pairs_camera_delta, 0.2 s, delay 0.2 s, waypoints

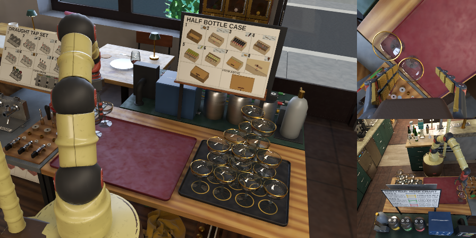R -392 -39 1467, -6 84 54, 54 48 -69, 110. Camera 944, 7 -84 -54

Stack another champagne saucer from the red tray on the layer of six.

position x=-25 y=+4 z=+13 rotation rx=+0.2 ry=+0.7 rz=+0.8
